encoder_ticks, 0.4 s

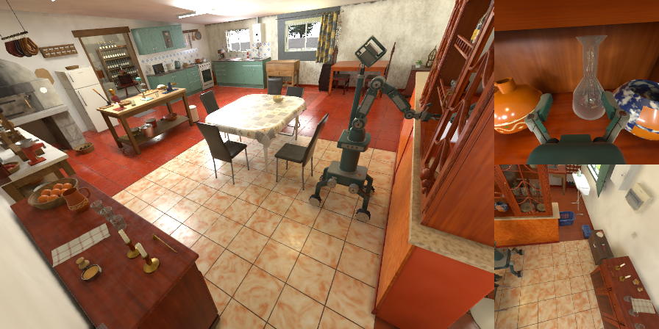R joints 5 5 131 0 -45 0, 565 -48 270, 100 -9 0, -9 -100 0, 70. Base. Camera 144 -2065 1000, -48 67 -56, 85 52 -10
2106,2100,3533,2048,1536,2047,70,0,0,2048

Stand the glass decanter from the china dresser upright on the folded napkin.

2137,2190,3424,2047,1552,2050,69,0,0,2048
